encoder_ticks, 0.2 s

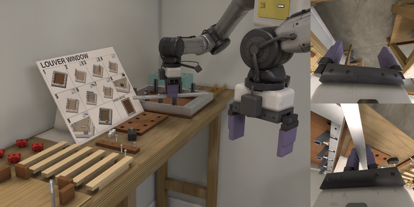R joints 10 51 -38 125 46 -94 45, 335 -279 113, 0 0 -100, -8 100 0, 22. L joints 36 92 -70 136 65 -66 85, 267 403 198, 0 0 -100, -58 82 0, 94. Torso joints 587. Base. Camera 527 1003 453, -10 -95 -28, -99 10 0
2164,2632,1613,3468,2568,975,2564,22,2453,3091,1252,3598,2785,1298,3021,94,587,0,0,2048

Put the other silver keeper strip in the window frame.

2128,2654,1646,3478,2574,989,2628,16,2453,3091,1252,3598,2784,1298,3021,94,587,0,0,2048
